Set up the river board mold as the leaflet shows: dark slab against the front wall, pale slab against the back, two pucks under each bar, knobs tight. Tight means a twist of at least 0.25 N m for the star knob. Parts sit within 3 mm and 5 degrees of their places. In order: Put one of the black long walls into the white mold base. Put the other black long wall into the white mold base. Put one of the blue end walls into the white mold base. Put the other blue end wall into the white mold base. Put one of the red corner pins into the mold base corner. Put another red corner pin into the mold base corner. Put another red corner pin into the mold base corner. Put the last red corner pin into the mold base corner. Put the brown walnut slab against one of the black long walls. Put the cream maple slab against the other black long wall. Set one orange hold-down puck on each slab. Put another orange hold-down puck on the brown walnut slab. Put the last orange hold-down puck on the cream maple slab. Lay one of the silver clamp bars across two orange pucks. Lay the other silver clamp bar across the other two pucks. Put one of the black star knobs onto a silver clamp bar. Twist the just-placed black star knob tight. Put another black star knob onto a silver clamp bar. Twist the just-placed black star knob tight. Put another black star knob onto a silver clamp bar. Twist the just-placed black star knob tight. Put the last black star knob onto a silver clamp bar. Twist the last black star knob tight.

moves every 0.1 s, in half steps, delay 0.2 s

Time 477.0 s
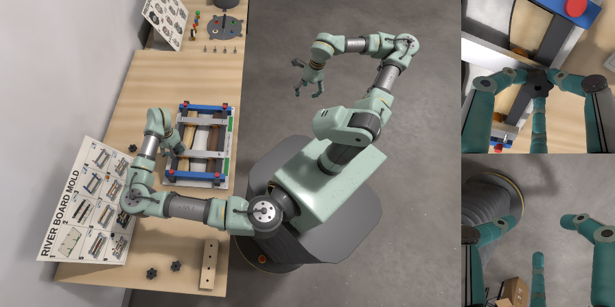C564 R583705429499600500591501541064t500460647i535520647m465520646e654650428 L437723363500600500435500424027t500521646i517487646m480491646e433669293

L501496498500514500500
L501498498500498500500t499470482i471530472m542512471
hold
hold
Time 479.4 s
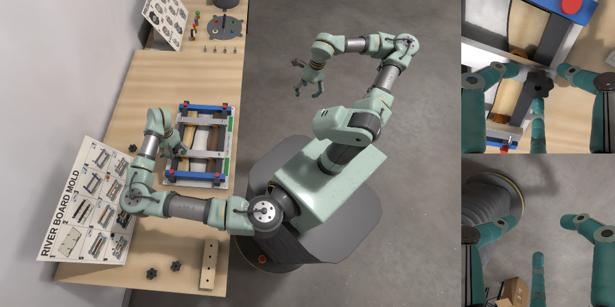C564 R583705429499600500591501541064t500460647i535520647m465520646e654650428 L437723363500600499432500427055t500535646i531482646m469482646e433668294

hold
L502490496
L502478496
L502460496
L502446492
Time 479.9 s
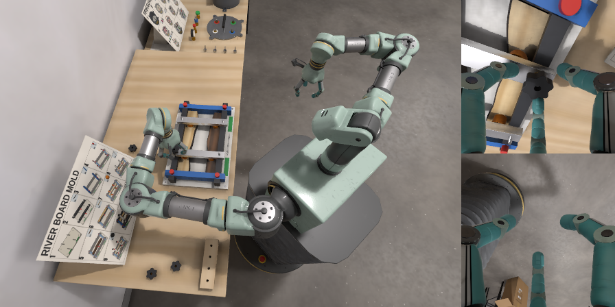C564 R583705429499600500591501541064t500460647i535520647m465520646e654650428 L437723363500600499432500427055t500535646i531482646m469482646e433668293

L501446476
L499454454
L498474422500502500500
L501488396
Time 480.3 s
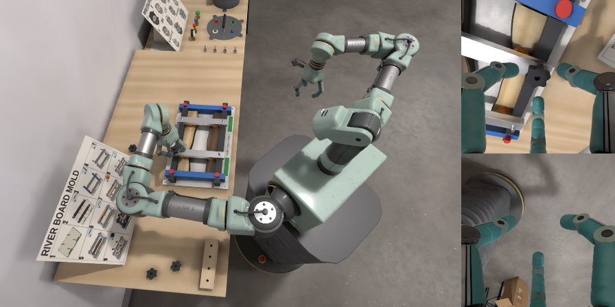C564 R583705430499600500591501541064t500460647i535520647m465520646e654650428 L438715361500600499432500427055t500535646i531482646m469482646e433664293

L504498378
L505498371501502498500
L504498373501504498500
L502496377
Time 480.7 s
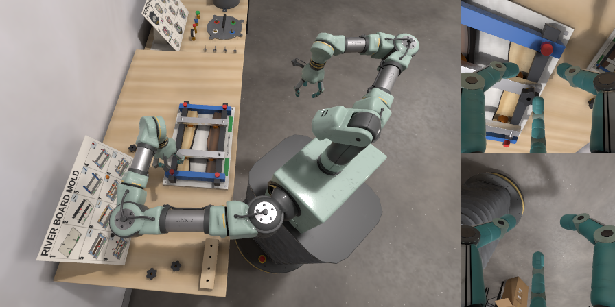C564 R583705429499600500591501541064t500460647i535520647m465520646e654650428 L438713345500600500431500428055t500535646i531482646m469482646e432663278

L501498378498504499500
L499500377
L501504374498504499500
L502504372
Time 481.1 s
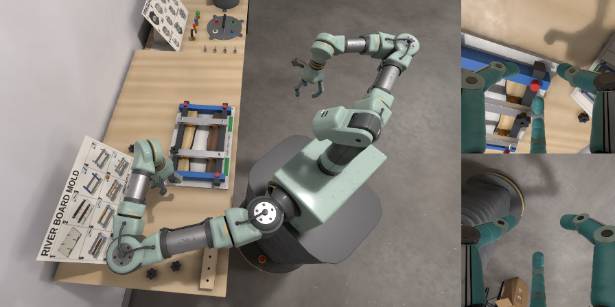C564 R583705429499600500591501541064t500460647i535520647m465520646e654650428 L438713325500600500429500429055t500535646i531482646m469482646e435663257

L508504370500504500500
L512506371
L516514375500504500500
L520524377
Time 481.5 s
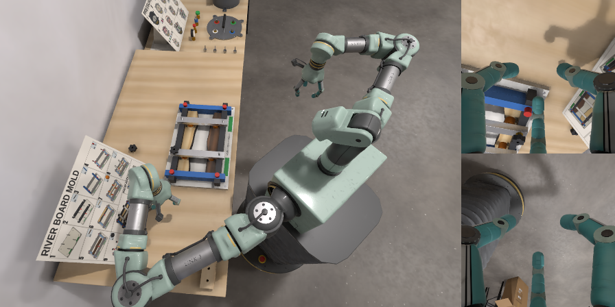C564 R583705429499600500591501541064t500460647i535520647m465520646e654650428 L438714304500600500428500431055t500535646i531482646m469482646e443662236

L524528382498504499500
L529528382e594492405
L531528383500504500500
L529526382
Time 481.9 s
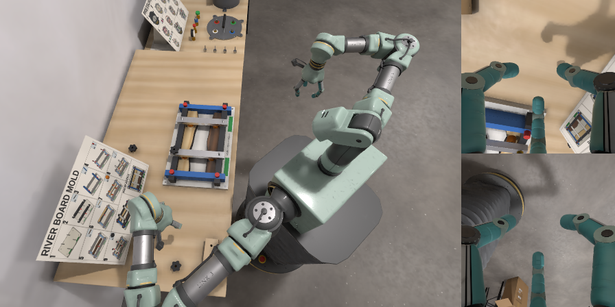C564 R583705429499600500591501541064t500460647i535520647m465520646e654650428 L441718283501600500427501432055t500535646i531482646m469482646e457660217

L525528380500504500500
L523528381
L521538393
L516550414500502500500e576500463
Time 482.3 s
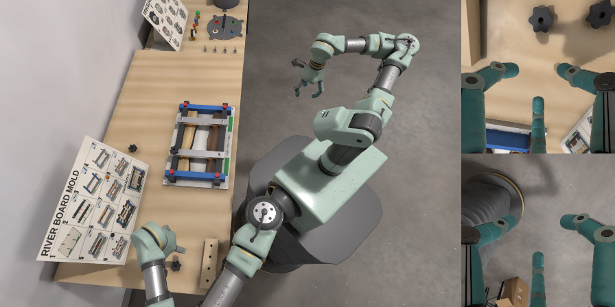C564 R583705429499600500591501541064t500460647i535520647m465520646e654650428 L445723264501600500425501434055t500535646i531482646m469482646e475658203

L511564445
L503572472
L500566491
L497554496
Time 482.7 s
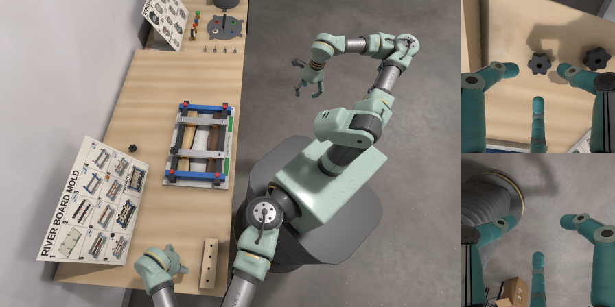C564 R583705429499600500591501541064t500460647i535520647m465520646e653650428 L448732250501600500425501434055t500535646i531482646m469482646e489657196

L499538497
L499522497
L501510498499500502500
L501502498
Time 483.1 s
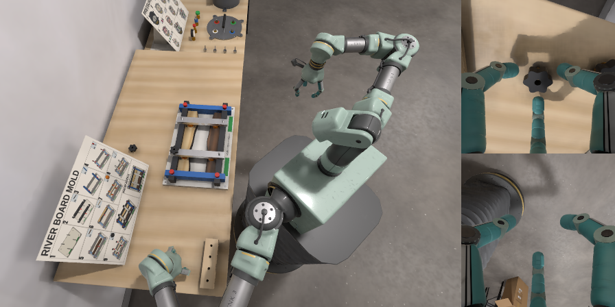C564 R583705429499600500591501541064t500460647i535520647m465520646e653650428 L447741250501600500424501434055t500535646i531482646m469482646e487660196

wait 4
L502498501
hold
hold
hold
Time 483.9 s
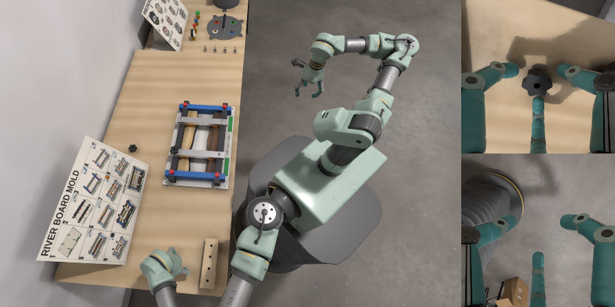C564 R583705429499600500591501541064t500460647i535520647m465520646e653650428 L447742250500600500425500434055t500535646i531482646m469482646e487660197

L503500499t500497500i497502500m503501500
L504502500t500498500
Lt500493498i490506497m510505497
Lt500496501i497502501m503502501
Lt500497501i498501501m502502501
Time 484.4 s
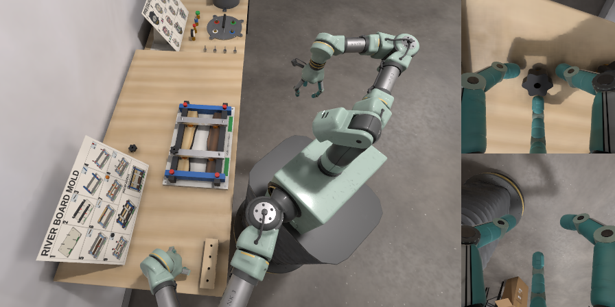C564 R583705429499600500591501541064t500460647i535520647m465520646e653650428 L447743250500600500425500434051t500533646i529483646m471483646e486660197

Lt500498501i499501501m501501501
Lt500495500i496502500m504502500
Lt500495500i496502500m504502500
Lt500495500i496502500m504502500
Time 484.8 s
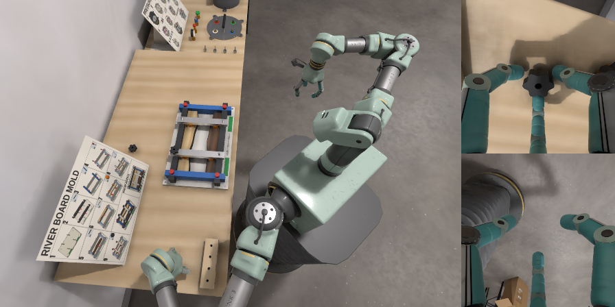C564 R583705429499600500591501541064t500460647i535520647m465520646e653650428 L447743250500600500425500434041t500529647i525486646m475486646e486660197

Lt500495500i496502500m504502500
Lt500495500i496502500m504502500
Lt500497498i496503498m504503498
Lt500491495i488507494m512507494
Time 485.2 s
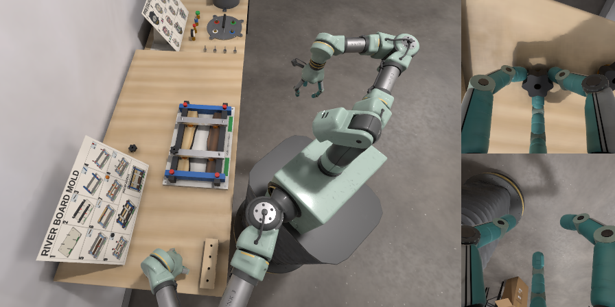C564 R583705429499600500591501541064t500460647i535520647m465520646e653650428 L447743250500600500425500434032t500523647i521488647m479488647e486660197

Lt500485492i481511489m519511489
Lt500484493i481511489m519511489
Lm519511490
hold
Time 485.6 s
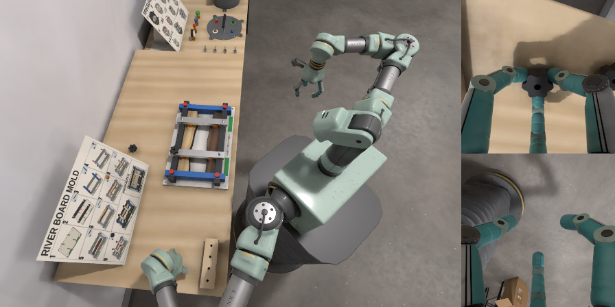C564 R583705429499600500591501541064t500460647i535520647m465520646e653650428 L447743250500600500425500434028t500522646i519488646m481489646e486660197

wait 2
L501488498
L502478496
L501462498e509496496
L502452501
L498440512
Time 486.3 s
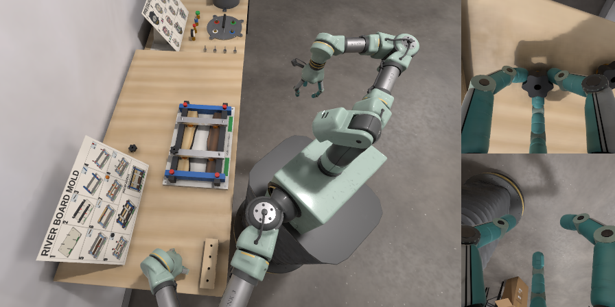C564 R583705429499600500591501541064t500460647i535520647m465520646e653650428 L447742250500600500425500434028t500521646i519489646m481489646e487660196

L494436528500498500500
L491436556500494500500
L485442583500492500500
L483448600500490500500
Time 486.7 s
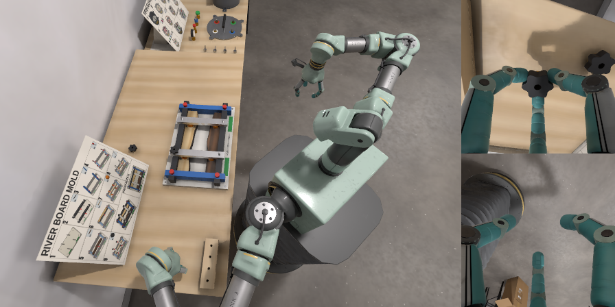C564 R583705429499600500591501541064t500460647i535520647m465520646e653650428 L447733251500600500425500434028t500521646i519489646m481489646e487658196

L480454605500490500500e400514560
L479456604500488500500
L477456603501488498500
L478454606501488498500
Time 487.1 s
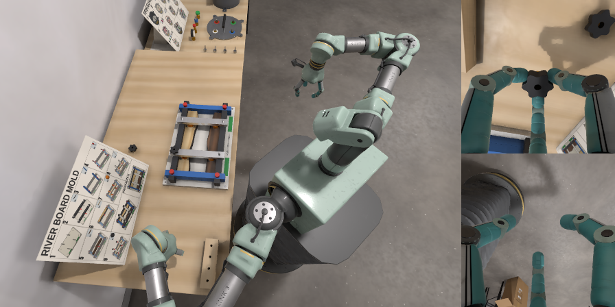C564 R583705429499600500591501541064t500460647i535520647m465520646e653650428 L444725264500600500428500431028t500521646i519489646m481489646e474658203

L480454610500490500500
L491460611500490500500
L503466606502488501500
L522476604502486501500
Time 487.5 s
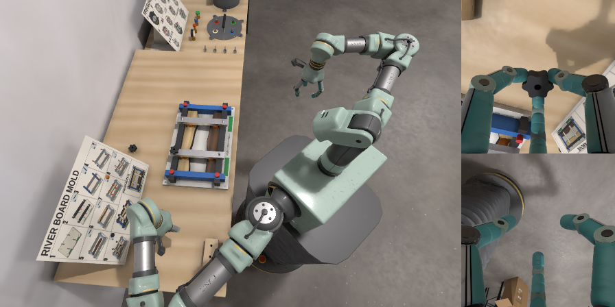C564 R583705429499600500591501541064t500460647i535520647m465520646e654650428 L440717284501600500433500426028t500521646i519489646m481489646e458661216

L539482602502486501500
L553490605500486500500e436504608
L559494606500486500500
L562496605500486500500
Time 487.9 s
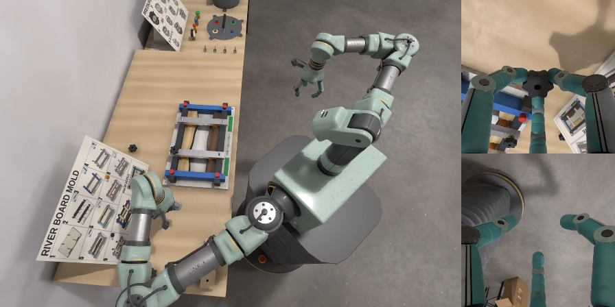C564 R583705429499600500591501541064t500460647i535520647m465520646e654650428 L442713302501600500439500421028t500521646i519489646m481489646e446662232

L564498606500486500500e451504630
L565498603500484500500
L566498601502484501500
L568498597503484499500
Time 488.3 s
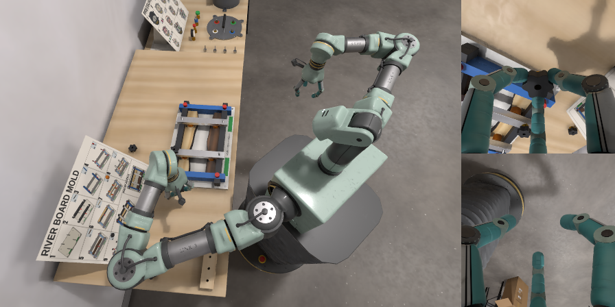C564 R583705429499600500591501541064t500460647i535520647m465520646e654650428 L450712317500600499444500417028t500521646i519489645m481489646e436663252

L569498596503486499500
L573498589501486498500
L578500584500484500500
L579500581500484500500
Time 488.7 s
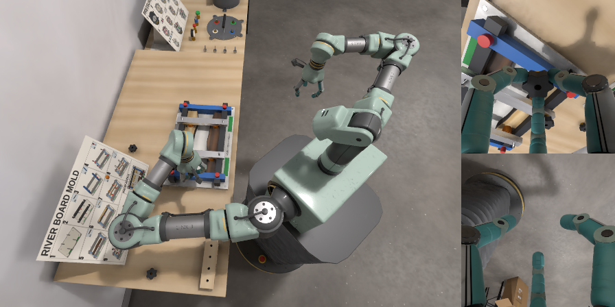C564 R583705429499600500591501541064t500460647i535520647m465520646e654650428 L463713336500600500453500412028t500521646i519489645m481489646e432664274

L580502579500484500500i482512491
L574504569503488499500
L567510558503490499500
L549518540
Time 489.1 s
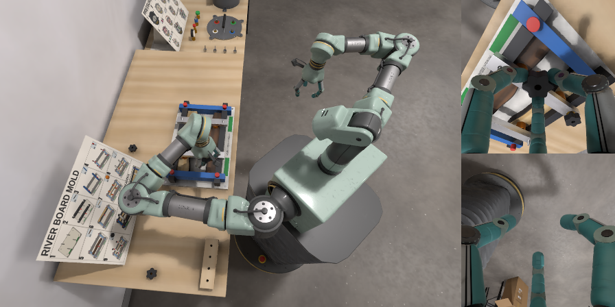C564 R583705429499600500591501541064t500460647i535520647m465520646e654650428 L474713349500600499460500408028t500521646i519489645m481489646e433667296

L533524527500496500500
L518522512
L508516506
hold
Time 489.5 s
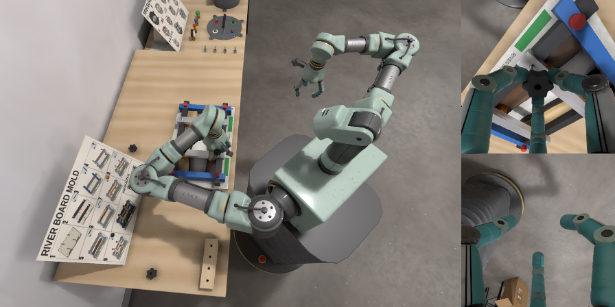C564 R583705430499600500591501541064t500460647i535520647m465520646e654650428 L485716359500600500465500406028t500522646i519489646m481489646e437670310

hold
hold
hold
hold
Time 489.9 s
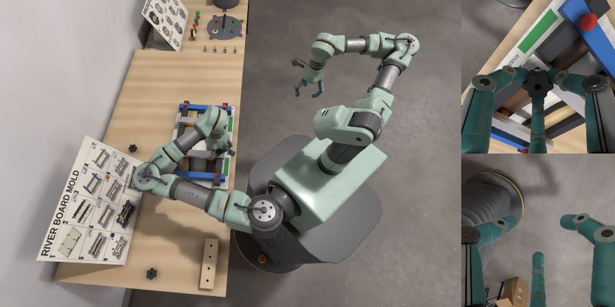C564 R583705430499600500591501541064t500460647i535520647m465520646e654650428 L486718360500600500466500406028t500522646i519489646m481489646e438672311

L500498496
L498498495
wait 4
L500498496i481511489m518511490
L503500495
hold
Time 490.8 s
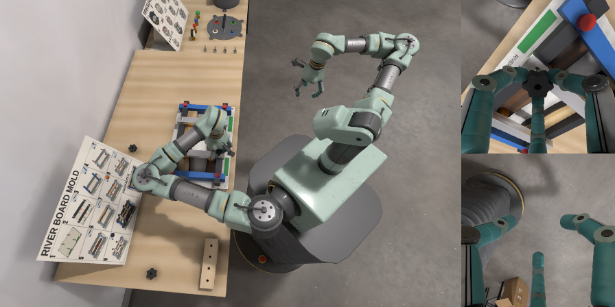C564 R583705429499600500591501541064t500460647i535520647m465520646e654650428 L486718360500600500466500406028t500522646i519489646m481489646e438672311

L504502497
L502502496
L502504496
L499504497
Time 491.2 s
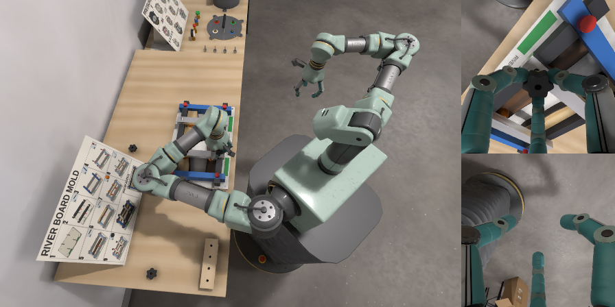C564 R583705429499600500591501541064t500460647i535520647m465520646e654650428 L486718360500600500466500406028t500522646i519489646m481489646e438672311

L499506497
L499506497
L499506497
L499498497
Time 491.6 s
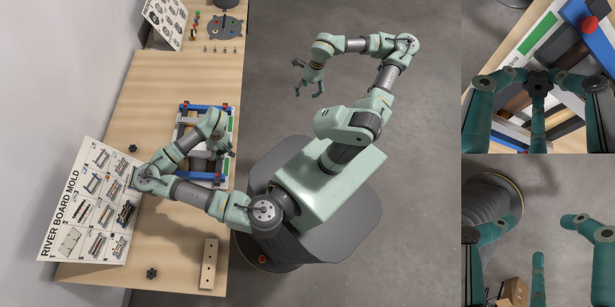C564 R583705430499600500591501541064t500460647i535520647m465520646e654650428 L486719360500600500466500406028t500522646i519489646m481489646e438673311

hold
hold
hold
hold
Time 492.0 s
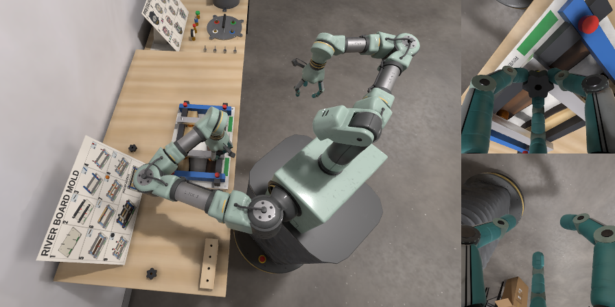C564 R583705429499600500591501541064t500460647i535520647m465520646e654650428 L486720360500600500466500406028t500522646i519489645m481489645e438673311

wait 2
L501498498
hold
L503496499
hold
L501498498
L499502497
L498504499
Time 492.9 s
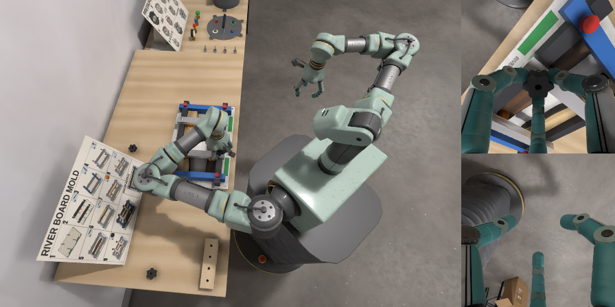C564 R583705429499600500591501541064t500460647i535520647m465520646e654650428 L486720360500600500466500406028t500522646i519489645m481489645e438673311

L498504499i482511490
L499504497
L499506497
L500506496
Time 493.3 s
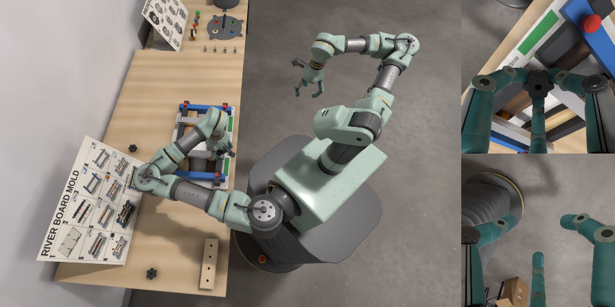C564 R583705429499600500591501541064t500460647i535520647m465520646e654650428 L486720360500600500466500406028t500522646i519489645m481489645e438673311

L502504496
L502502496
hold
L501500498
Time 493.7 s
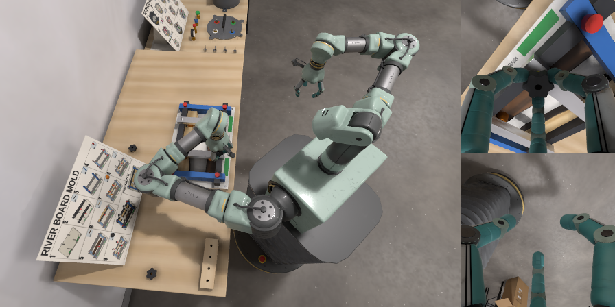C564 R583705430499600500591501541064t500460647i535520647m465520646e654650428 L486721360500600500466500406028t500522646i519489645m481489645e438674311

hold
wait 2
L501498498500502500500
L501498498500514500500
L499498497500532500500
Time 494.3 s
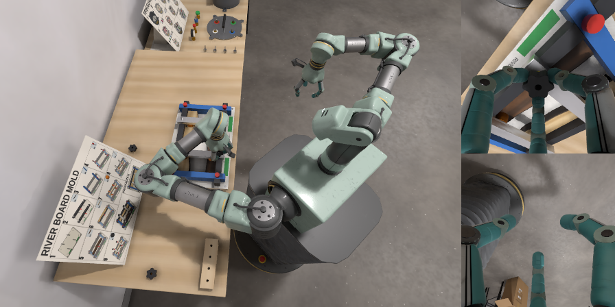C564 R583705429499600500591501541064t500460647i535520647m465520646e654650428 L486722360500600500466500406028t500522646i519489645m481489646e438674311

L499500497501562498500
L499500497501588498500
L499500497500606500500
L499500497502612501500
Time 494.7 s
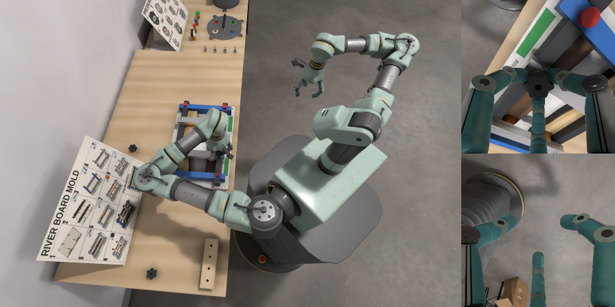C564 R583705429499600500591501541064t500460647i535520647m465520646e654650428 L486722360500600499452500412028t500522646i519489645m481490646e438673311

L501498498500614500500
L499498497501616498500
L499500497500616500500
L499500497501616498500
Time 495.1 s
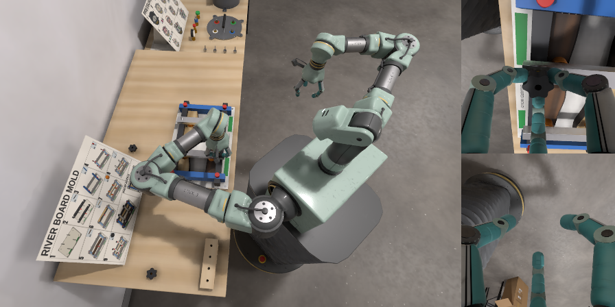C564 R583705429499600500591501541064t500460647i535520647m465520646e654650428 L486722360500600500410500456028t500522646i519489645m481490646e437667311

L501500498500616500500
L501500498500616500500i483512491
L501498498500616500500
L501498498500616500500
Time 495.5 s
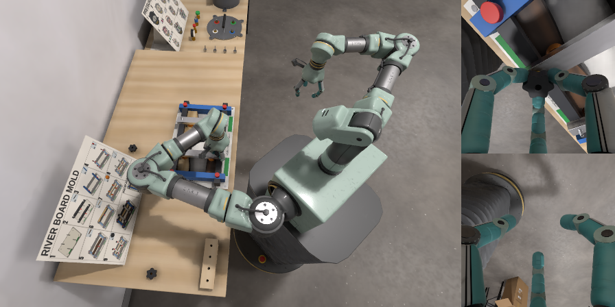C564 R583705429499600500591501541064t500460647i535520647m465520646e654650428 L486722360500600499401500513028t500522646i519489645m481490646e437662310

L501500498500616500500
L499500497500616500500
L499500497501616498500
L499498497501616498500
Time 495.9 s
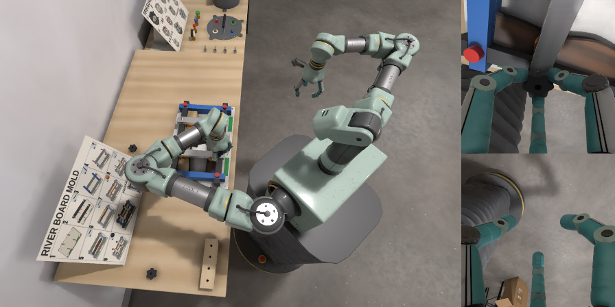C564 R583705429499600500591501541064t500460647i535520647m465520646e654650428 L486722361500600499436500577028t500522646i519489646m481489646e437656311

L499498497501616498500
L499500497500616500500
L501500498500616500500
L501500498500616500500
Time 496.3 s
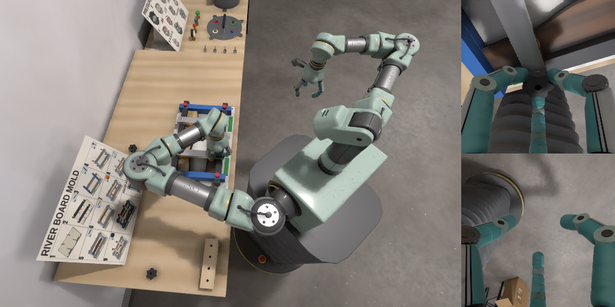C564 R583705429499600500591501541064t500460647i535520647m465520646e654650428 L486722361500600500497500600028t500522646i519489646m481489646e437652311

L499498497500616500500
L499498497500616500500
L500500496500616500500
L499500497500616500500
